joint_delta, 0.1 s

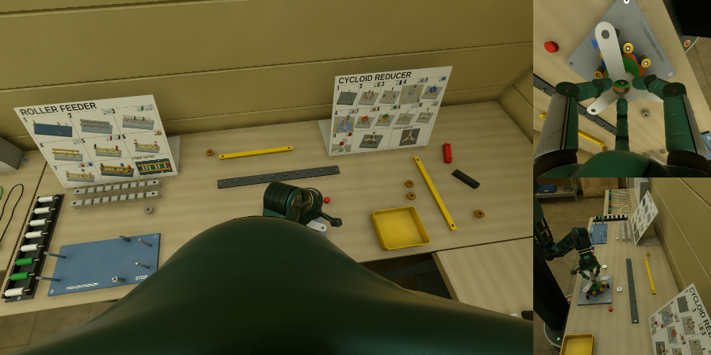R joints 15 -8 137 -31 -99 -141, 312 -120 112, 0 0 -100, -39 92 -1, 35, tips 0 -25 150, 23 13 151, -22 13 151. Torso joints 716. Base. Camera 94 -5 792, 48 -4 -88, -8 -100 0

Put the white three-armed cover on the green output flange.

R499498499502500503485t500514494i478487488m522487488 B500500500
